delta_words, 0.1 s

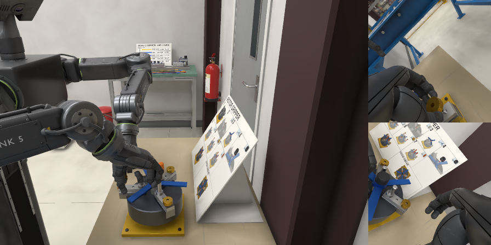R -102 331 455, 0 100 0, 90 0 44, 51, tips 13 7 104, 20 71 105, 5 71 105, -8 34 55, -18 33 50. L -176 403 595, 0 100 0, -1 0 100, 19, tips 13 -23 104, 20 -55 105, 5 -54 105, -8 -35 47, -18 -35 43. Base. Camera 542, 0 38 93, 100 1 0

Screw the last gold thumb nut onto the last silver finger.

R right 0 open 1t499500500i500500500m500501499l501500499 L down 5 away 3 close 15t501483495i499508498m500510496r500500500l500500500 B500500500
